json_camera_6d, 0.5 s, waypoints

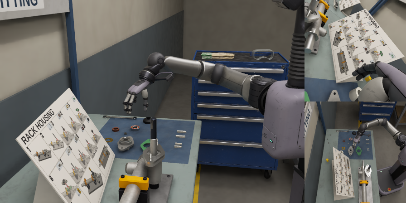R -56 32 1207, -3 98 21, -77 11 -62, 63, tips 12 2 105, 20 77 105, 6 77 105, -8 34 56. Base. Camera 572, -1 -95 -31
{"arm": {"position": [-0.056, 0.032, 1.207], "rotation": [0.634, 0.183, -0.751, -0.773, 0.114, -0.625], "gripper": 0.063, "thumb": [0.012, 0.002, 0.105], "index": [0.020, 0.077, 0.105], "middle": [0.006, 0.077, 0.105], "ring": [-0.008, 0.034, 0.056]}, "base": [0.000, 0.000, 0.000]}

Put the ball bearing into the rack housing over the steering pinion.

{"arm": {"position": [-0.065, 0.043, 1.304], "rotation": [0.147, -0.017, -0.989, -0.989, 0.017, -0.148], "gripper": 0.065, "thumb": [0.012, 0.000, 0.105], "index": [0.020, 0.079, 0.105], "middle": [0.006, 0.079, 0.105], "ring": [-0.008, 0.033, 0.056]}, "base": [0.000, 0.000, 0.000]}
